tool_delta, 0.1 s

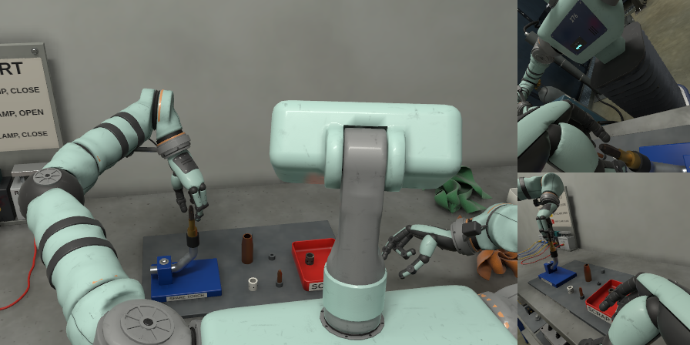R 254 658 760, -69 64 -34, -44 0 90, 26, tips 13 13 104, 13 66 105, 5 37 62. L -121 616 854, 1 100 0, -72 0 70, 16, tips 13 -19 104, 13 -59 105, 6 -37 62. Base. Camera 805, 1 52 85, 100 -1 0

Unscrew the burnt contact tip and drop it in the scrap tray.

R500500500500500500501t500499499i500500500m500500500 L500500499499501552501t500500500i500500501m500500500 B500500500
